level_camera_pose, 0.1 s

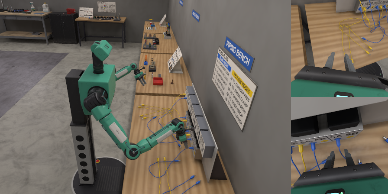R 344 1093 1202, 42 91 0, -1 0 -100, 33. L 21 965 1956, 55 79 -28, -45 0 -89, 33. Base. Camera 1184, 2 50 87, 100 -3 0
R586773551542591500499500400033 L505741739555579472455500411033 B500500500

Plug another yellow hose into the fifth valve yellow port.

R578770549541591506516500401033
